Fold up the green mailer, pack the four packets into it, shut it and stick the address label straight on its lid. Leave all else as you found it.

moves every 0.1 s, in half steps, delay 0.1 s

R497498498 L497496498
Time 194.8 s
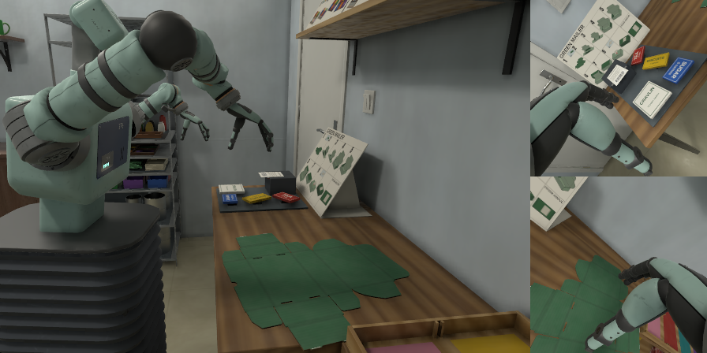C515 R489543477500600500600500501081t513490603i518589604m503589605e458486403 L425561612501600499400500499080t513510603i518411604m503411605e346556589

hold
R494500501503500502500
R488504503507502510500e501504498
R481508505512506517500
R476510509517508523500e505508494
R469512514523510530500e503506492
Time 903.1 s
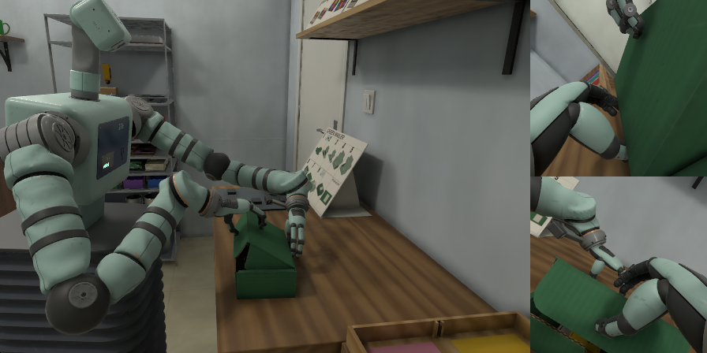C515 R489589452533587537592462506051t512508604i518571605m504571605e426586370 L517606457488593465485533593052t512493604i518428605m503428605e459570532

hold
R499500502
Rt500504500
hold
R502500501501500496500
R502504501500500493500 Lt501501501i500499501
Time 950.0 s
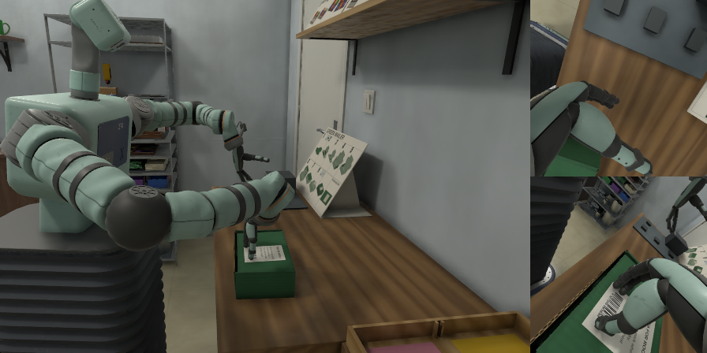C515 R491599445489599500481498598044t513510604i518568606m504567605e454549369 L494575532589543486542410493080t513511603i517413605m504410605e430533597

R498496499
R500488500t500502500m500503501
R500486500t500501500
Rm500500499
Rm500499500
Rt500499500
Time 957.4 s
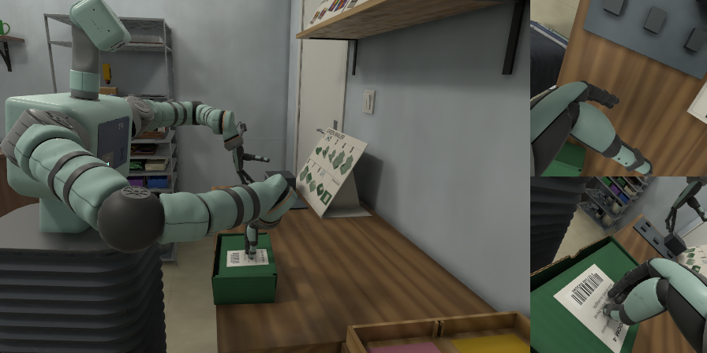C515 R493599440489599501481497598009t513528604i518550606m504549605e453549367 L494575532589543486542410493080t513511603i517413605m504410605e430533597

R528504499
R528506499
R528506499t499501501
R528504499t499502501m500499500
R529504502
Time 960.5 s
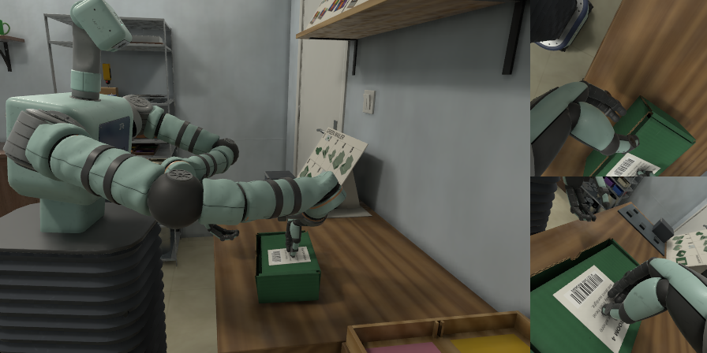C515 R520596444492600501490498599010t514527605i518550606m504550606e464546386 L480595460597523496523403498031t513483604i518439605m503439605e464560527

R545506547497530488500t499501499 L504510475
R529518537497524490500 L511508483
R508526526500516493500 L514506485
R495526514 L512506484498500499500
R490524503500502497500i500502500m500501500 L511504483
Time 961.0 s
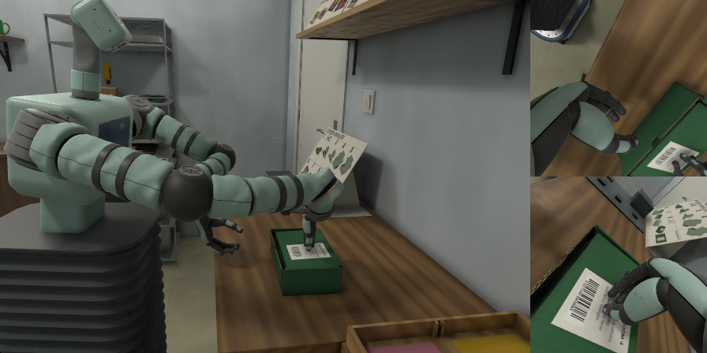C515 R527599452499600501508499600008t513528604i518548605m503548604e466547391 L482598455598522496522402499031t513483604i518439605m503439605e463561522

R493526502 L507502490500500500500
R496526502t502501501i500503500m501502501
Rt503499501i500502501
Rt503504499i500498499m501500500
Rt503509498i500494499m500498500
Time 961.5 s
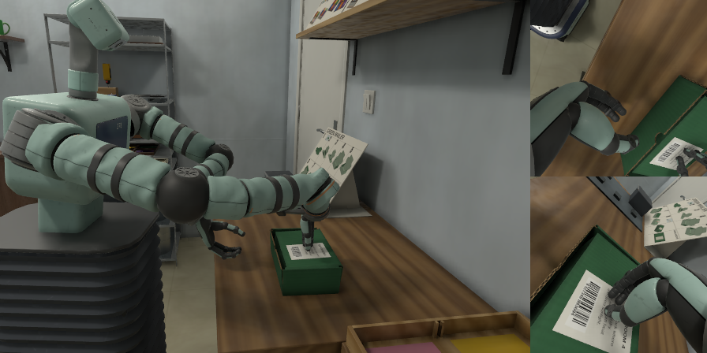C515 R526599452500600501509499600009t510528604i518549605m504549605e465548391 L483599453598521496521402499031t513483604i518439605m503439605e463561521

Rt503511497i500494498m500497499
Rt503512497i500494498 L503498502
Ri500497498 L505498504
Rt503508498i499500500 L504498505
Rt503506499i500502501m500501501
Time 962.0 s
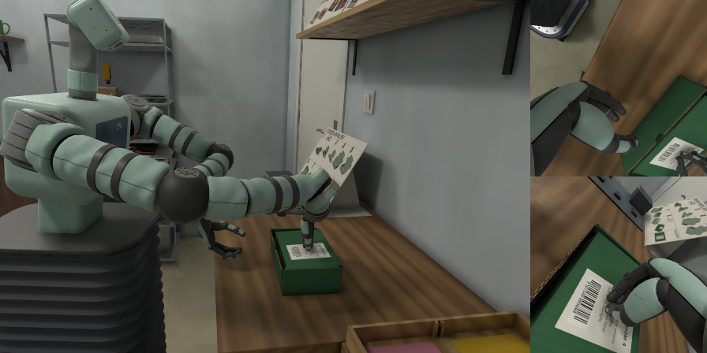C515 R526599452500600500509500600000t511531603i518541602m504546604e465548391 L483599453598521496521402499031t513483604i518439605m503439605e463561522

Rt503505499
Ri500502501
R496518505t502503500i500504501m500504501
R498508503t502493501i500512502m500511501
R497502500t502483502i501521502m500521502
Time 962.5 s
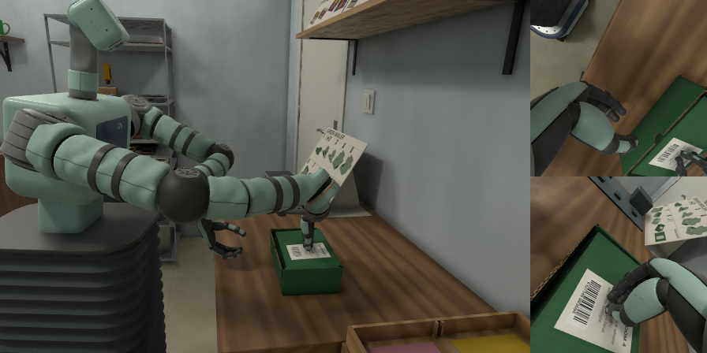C515 R526599452500600500509500600006t511530603i517547604m504549604e466547391 L484599453598522496522402499031t513483604i518439605m503439605e463561522

Rt502479501i500520501m500518501
R494500501t501479501i500522500m500515501
R494500501t500483499i500518499m500515500
R497498500t500494500m500513500
Rt500501500i500501500m500511500
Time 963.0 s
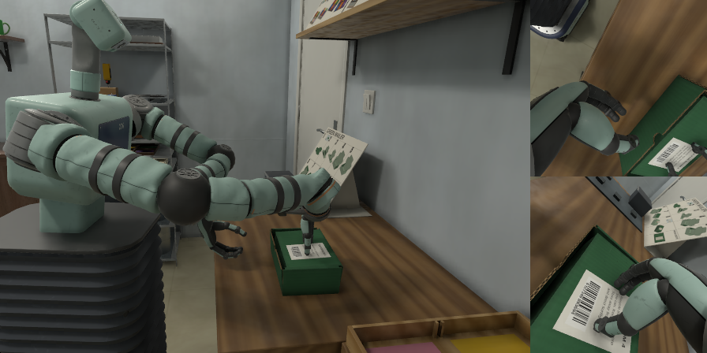C515 R526599452499600501508499600056t513505604i518575604m504572604e465547390 L484599453598522496522402499031t513483604i518439605m503439605e463561522

Ri500496501m500504501
Ri500495501m500496501
R496494502t500503500m500494500
R497490500t500501500m500493500
R497486500i500499500
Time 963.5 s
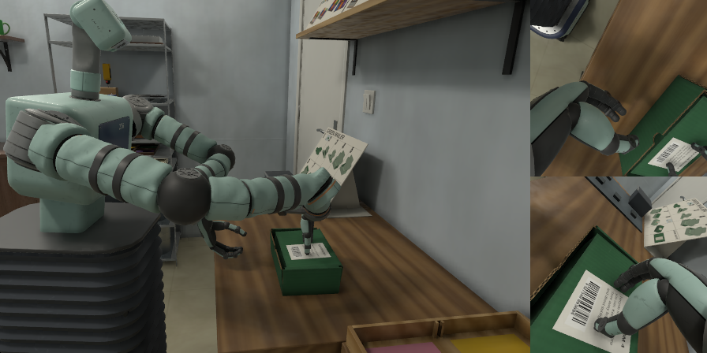C515 R526598452499600501508499600050t513509604i518570605m504571605e465547390 L484599453598522496522402499031t513483604i518439605m503439605e463561522

R497484500m500499500
R498486503
R498492503
hold
hold
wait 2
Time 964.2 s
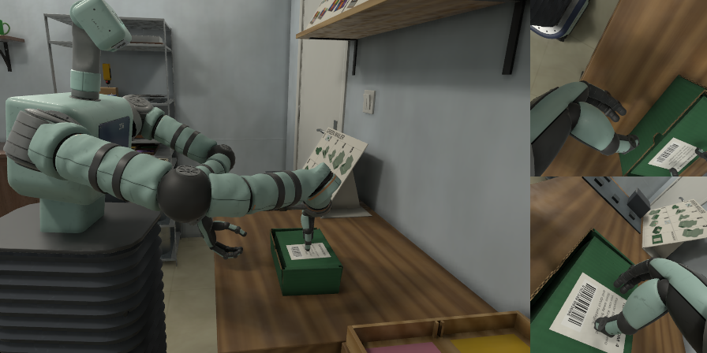C515 R526596452499600501508499600049t513509604i518570605m504570605e465546389 L484599453598522496522402499031t513483604i518439605m503439605e463561522

R495496504
hold
hold
hold
R504498491500512500500 L514498488
R510498480500524500500e497492485 L529498475500498500500
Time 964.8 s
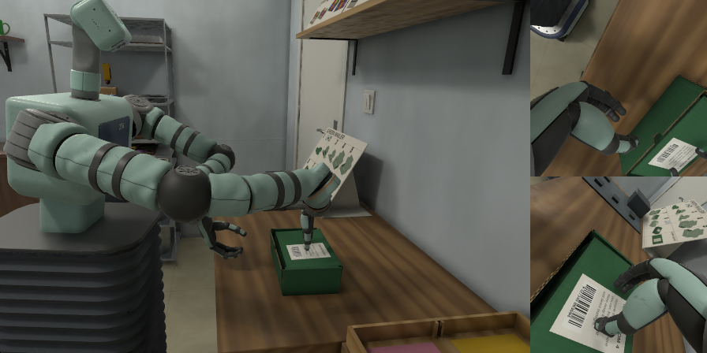C515 R527596451499600501512499599049t513509604i518570605m504570605e465546388 L485599452598522496522402499031t513483604i518439605m503439605e463561521

R513498473500528500500 L535498471
R513498473500528500500 L535498474500498500500
R512500474500526500500 L534498475
R510500477500524500500 L533496477
R505504486498516499500 L530496477498498499500
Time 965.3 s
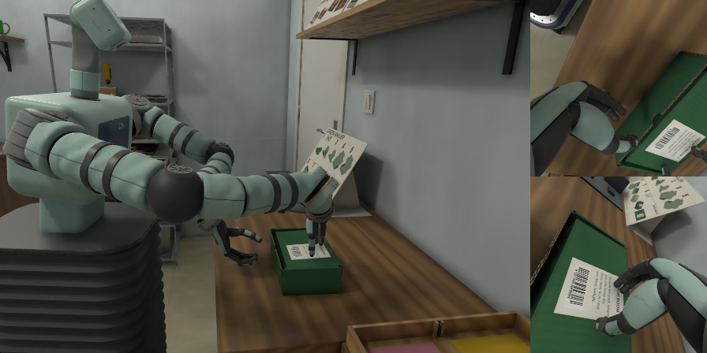C515 R531597444499600501537499593049t513509604i518570605m504570605e463544382 L495599444598522498522402499031t513483604i518439605m503439605e463558514

R500510497 L528496476
R497512500 L525496481
R497510500500500500500 L521498489
L523498493
Rm500500501 L523498493
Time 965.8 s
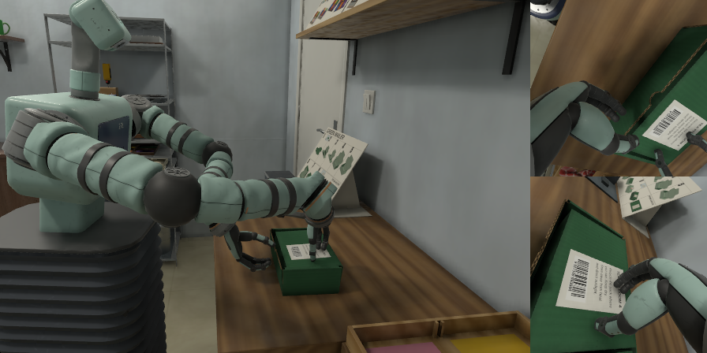C515 R531599443500600501539499592049t513509604i518570605m503570604e463545382 L503599440598521499521402500031t513483604i518439605m503439605e462556508

L514498495
L503498500
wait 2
Rm500500502
hold
L496496502
hold
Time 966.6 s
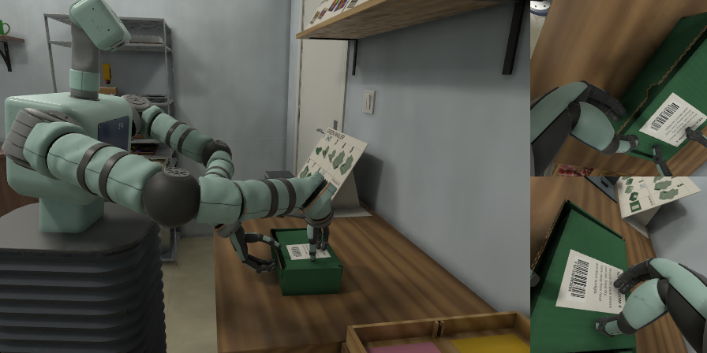C515 R531599443500600502539498592048t513509604i518570605m504570605e463545382 L505599439598521499521402500031t513483604i518439605m503439605e462556508

hold
L499498502
hold
R497504500m499501501
R498494499
R498484499
R499480502
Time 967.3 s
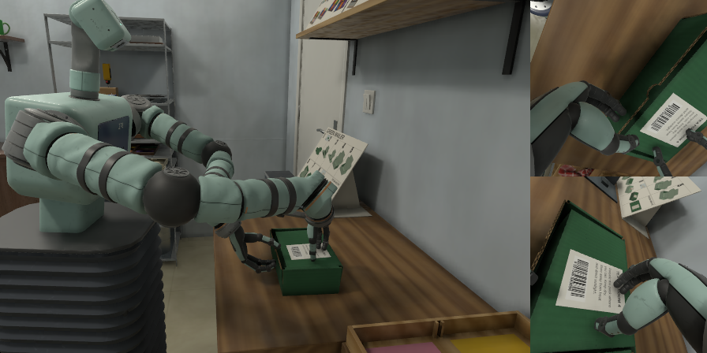C515 R532597443500600501539499592049t513509604i518570605m503570606e463544382 L505600439598521499521402500031t513483604i518439605m503439605e462556508

R495482504m501500499
R495488504
hold
hold
hold
R505500486504504498500t500494500i500506500m500505500
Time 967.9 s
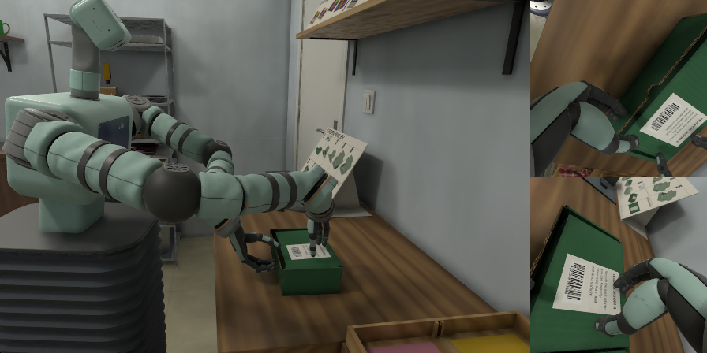C515 R531596443500600501539499592049t513509604i518570605m504570605e463543382 L505599439598521499521402500031t513483604i518439605m503439605e462556508

R515504471508508496500t500489500i500511500m500511500
R518502466509508494500t500484500i500516500m500515500
R517494468509508494500t500485499i500511500m500515500
R517494468509508494500i500508499
R520496470509510494500
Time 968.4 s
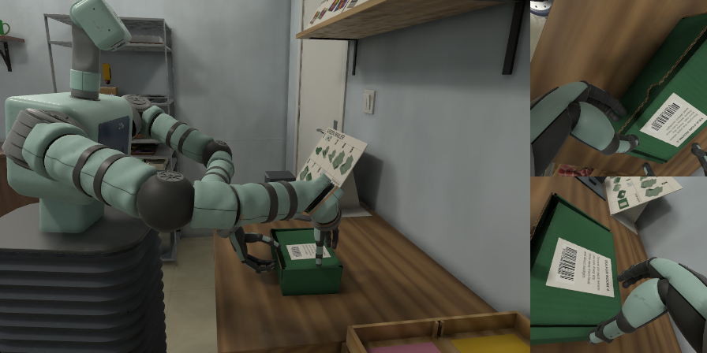C515 R536596435504600509545491589081t513492604i518586605m504587606e460546378 L505599439598521499521402500031t513483604i518439605m503439605e462556508

R521510483509510494500
R521524499509510494500
R511528506506506495500
R499526504
R494524501
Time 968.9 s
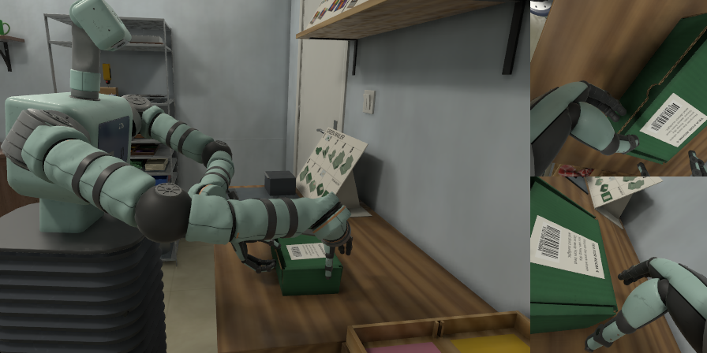C515 R541602432508598516551482584081t513490603i518588605m504590605e460552380 L505599439598521499521402500031t513483604i518439605m503439605e462556508

R494526501
R496514502e504506508
R496502502
hold
Ri500502500
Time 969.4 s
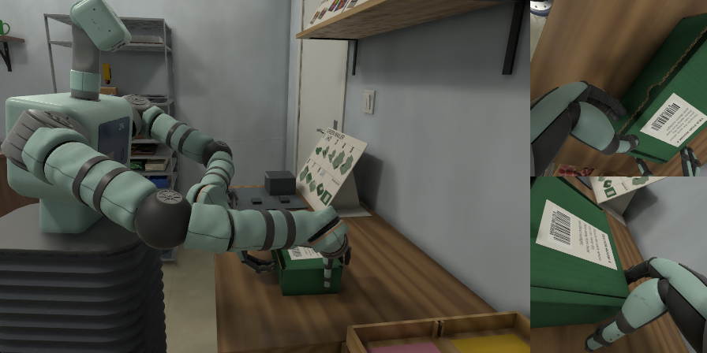C515 R541606432509598516551482584081t513490603i517588605m504590605e459554380 L505599439598521499521402500031t513483604i518439605m503439605e462556508

hold
R494496501 L502498504
L506498505
R493496500 L506498502
R492494501 L503496502
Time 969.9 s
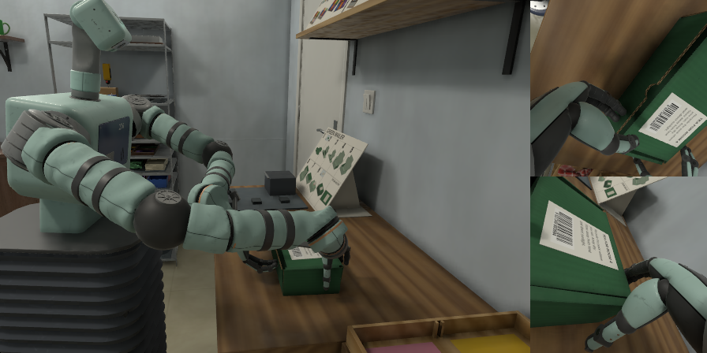C515 R540606432509598516551482584081t513490603i517591603m504590605e459554379 L506600439598522499522402500031t513483604i518439605m503439605e462556508

R492494501i501498501 L503494502
R492496501
R490496503 L503496502
R490496503i503496502 L505498504
hold
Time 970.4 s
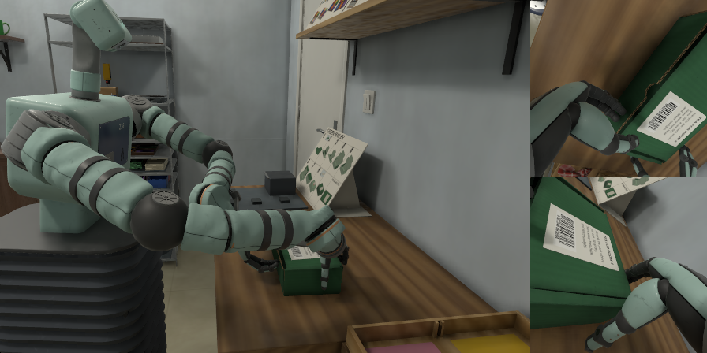C515 R539606432509598516551482584081t513489603i516591603m504590605e458553378 L506599439598522499522402500031t513483604i518439605m503439605e462556508

Ri503495502
Ri503495502
Ri503495502
R496498502i503495502 L498496503t500503500i500497500m500497500
R508498503i503495502 L489494502t500508500i500490500m500491500
R518498503 L480492500t500514500i499482499m500486500
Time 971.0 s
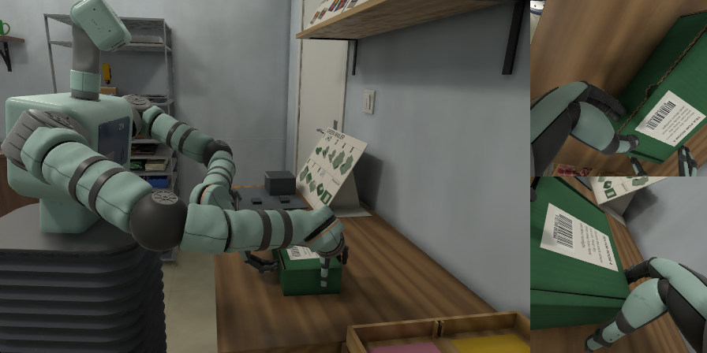C515 R540606432509598516551482584081t513489603i518589604m504590605e459553379 L506599439598522499522402500034t513484604i518438605m503437605e462556508

R512484501500498500500i500499500 L474482505t500517500i500481499m500483500
R501470498501498498500i499502499 L472470511500502503500t500519500i500483500m500482500
R498464496501498498500i498503499 L472464511t500518497i500485497m500482498
R499462494503498500500i499505498 L471464515500502503500t500514496i500489497m500485497
R498462496503496500500 L474464543501502506500i500493497
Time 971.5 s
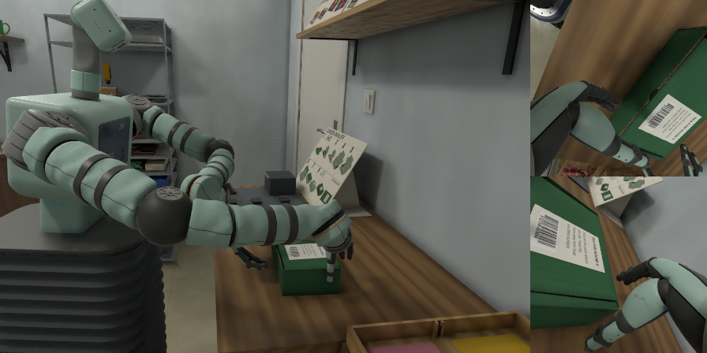C515 R542601431509598517549481585081t513489603i518586605m504590605e460551379 L499593440597523498523403500080t513510603i518411604m503412605e464555511

R496462495502496497500 L477462576501502506500
R486460482502496497500 L479462590501504506500
R474456465504494498500i500503499 L480462588501504506500
R468456456504494498500 L477462586502502507500
R467456455504494498500e476482459 L477464586502502507500e500480583
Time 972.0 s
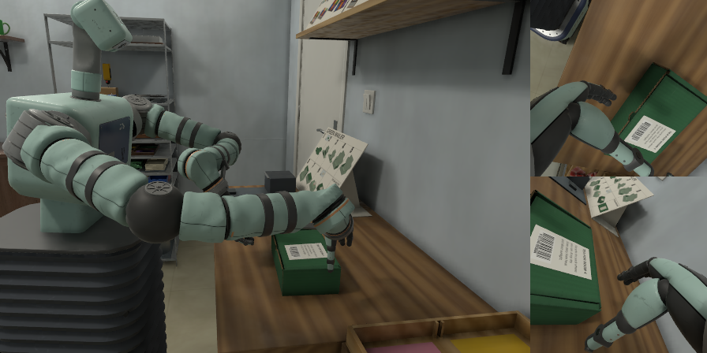C515 R539590425510597520545477586081t513490603i518586605m504590605e456548370 L493584461596528493528404498080t513515601i518406602m503405603e468550534

R467458457506494499500 L479466587502502507500
R468460460506494499500 L480472588502502507500
R464466462504492498500 L491482591501502506500
R461470462504492498500 L501490591501502506500e468502594
R458474463506494499500 L505490589501502506500
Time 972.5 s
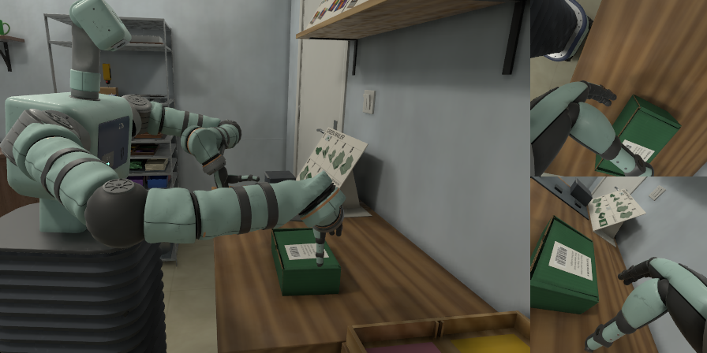C515 R530580414511596525539473588081t513490603i518588605m504590605e447544359 L489578484594534490534406496080t513515601i518406602m503405603e463546559

R459474461506494499500 L506490588501502506500
R461474462504494498500 L505488589501502506500
R464478468503494500500 L502488590501502506500e439492584
R477486480 L501490591501502506500
R491492496502498501500 L504492591502502504500
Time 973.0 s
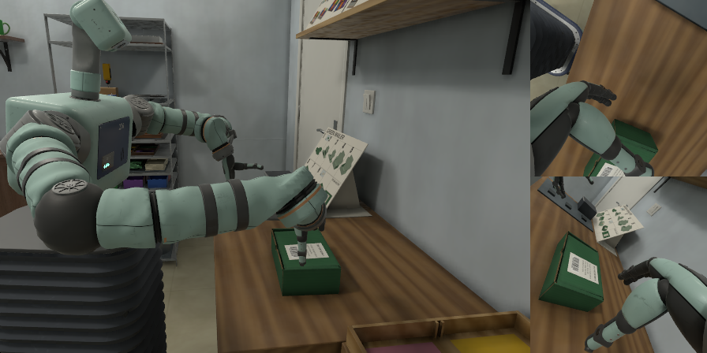C515 R520574404511595529535469589081t513490603i518588605m504590605e439541351 L490575508591540488539408495080t513515601i518406602m503405603e447543583

L505492589502504504500
L502492580502504504500
L499492547
L499496514
R498498499
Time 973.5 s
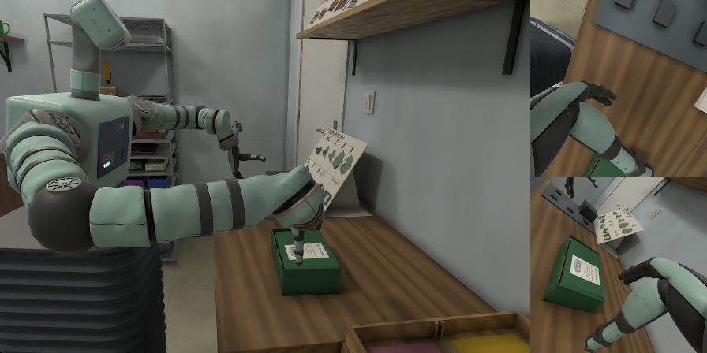C515 R520574404511595529534469589081t513490603i518588605m504590605e439542351 L491574527589542485542409493080t513515601i518406602m503405603e433537595

hold
L497496500
hold
hold
hold
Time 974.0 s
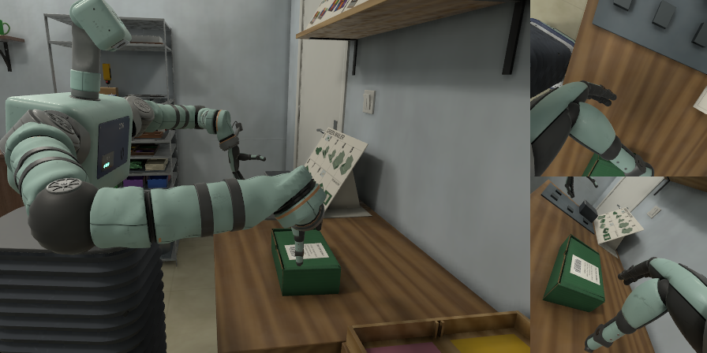C515 R520574404510595529534469589081t513490603i518588605m504590605e439542352 L491574527589542486542409493080t513515601i518406602m503405603e433537595

hold
hold
hold
hold
hold
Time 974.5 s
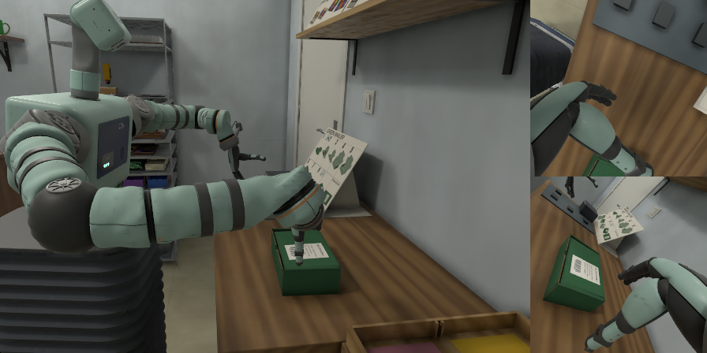C515 R520574404510595529534469589081t513490603i518588605m504590605e439542352 L491574527589542486542409493080t513515601i518406602m503405603e433537595

hold
hold
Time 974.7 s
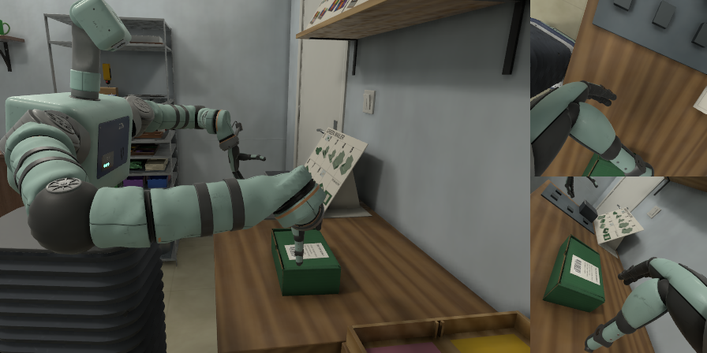C515 R520574404510595529534469589081t513490603i518588605m504590605e439542352 L491574527589542486542409493080t513515601i518406602m503405603e433537595

hold
hold
hold
hold
hold
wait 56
done
